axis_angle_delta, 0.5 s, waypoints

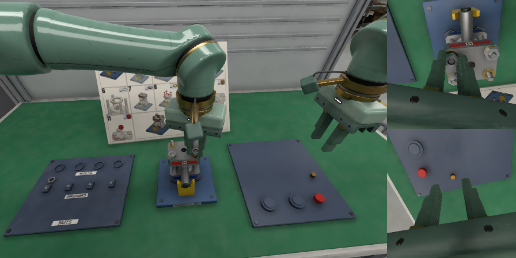R 468 -295 142, 0 0 -100, 100 8 0, 30. L 460 -6 119, 0 -1 -100, 26 96 -1, 16. Base. Camera 185 -1 430, 75 0 -67, 0 -100 0

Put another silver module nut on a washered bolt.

right position: 0.0 0.0 0.0; rotation: 0.49 0.23 0.84 0.1
left position: 0.1 0.0 -0.1; rotation: -0.28 0.37 -0.89 0.1; gripper: 2.9
base: 0.0 0.0 0.0
